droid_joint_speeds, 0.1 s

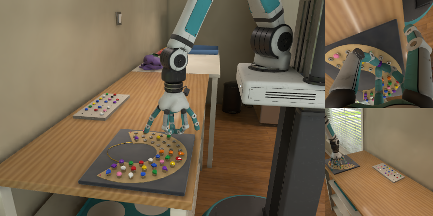R joints -37 25 127 -1 28 -69, 384 245 50, 0 -1 -100, -30 96 -1, 8, tips 0 -12 132, 89 -29 145, 7 10 132, -7 10 132, -89 -29 146. Torso joints 672. Base. Camera 257 1076 444, 18 -92 -34, -98 -19 -1

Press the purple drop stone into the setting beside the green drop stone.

[-0.05, 0.03, -0.01, 0.01, -0.03, 0.00, 1.00, 0.000, 0.000, 0.000, 0.000, 0.000, 0.000, 0.000, 0.000, 0.000, 0.000, 0.000, 0.000, 0.000, 0.000, 0.000, 0.000, 0.000, 0.000, 0.00]
